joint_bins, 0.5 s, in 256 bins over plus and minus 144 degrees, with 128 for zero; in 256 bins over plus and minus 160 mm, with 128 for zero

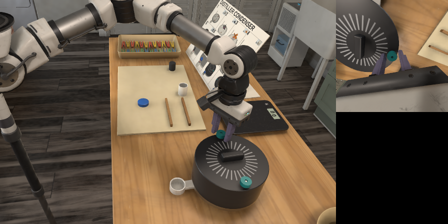R joints -34 107 101 87 72 80 -85, 801 -85 112, -1 0 -100, -58 81 1, 35. Torso joints 688. Base. Camera 560 -615 632, 12 77 -63, 99 -12 5

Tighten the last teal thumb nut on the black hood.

129 132 133 128 123 124 74 80 128 128 128 128
